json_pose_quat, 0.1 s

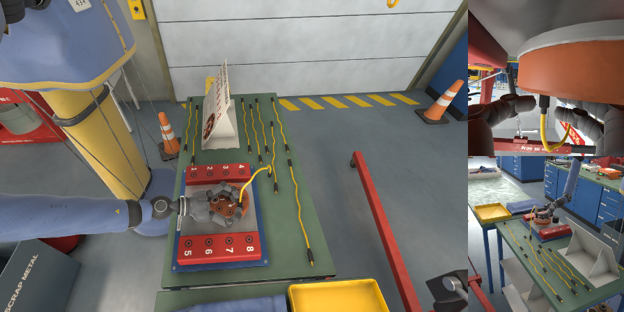R 732 -406 114, 90 36 -26, -37 93 -1, 28, tips 0 -26 159, 15 25 160, -15 24 160. Base. Camera 793 -788 808, -13 65 -75, 98 18 -1
{"arm": {"position": [0.732, -0.406, 0.114], "rotation": [0.597, -0.151, 0.780, 0.112], "gripper": 0.028, "thumb": [0.000, -0.026, 0.159], "index": [0.015, 0.025, 0.160], "middle": [-0.015, 0.024, 0.160]}, "base": [0.000, 0.000, 0.000]}

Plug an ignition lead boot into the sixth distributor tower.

{"arm": {"rotation": [0.596, -0.154, 0.780, 0.112], "gripper": 0.030, "index": [0.015, 0.029, 0.160]}}
